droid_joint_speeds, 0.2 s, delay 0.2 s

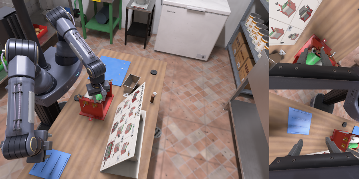R joints 10 35 -56 76 23 90 -83, 354 -492 205, -15 40 -91, -31 85 42, 72. L joints -65 66 -39 70 22 67 159, 440 -161 164, 0 0 -100, -78 -62 0, 39. Torso joints 546. Base. Camera 735 -719 933, -13 67 -73, 96 27 8

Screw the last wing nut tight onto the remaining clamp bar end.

[0.00, 0.00, 0.00, 0.00, 0.00, 0.00, 0.00, 0.34, 0.20, -0.11, 0.41, 0.00, -0.42, -0.06, -1.60, 0.75, 0.000, 0.000, 0.000, 0.00]
